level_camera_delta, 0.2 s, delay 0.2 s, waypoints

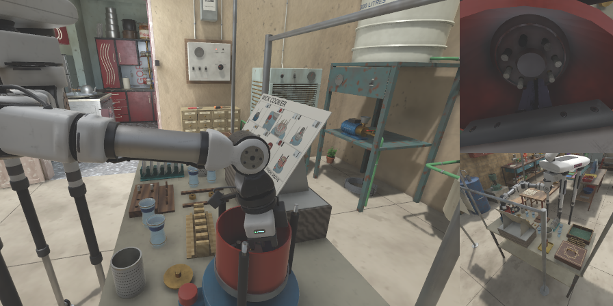R 86 348 351, 26 97 -4, 14 0 99, 9. Base. Camera 471, 1 35 94, 100 -2 0

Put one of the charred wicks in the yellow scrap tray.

R500480500500500500491 B500500499
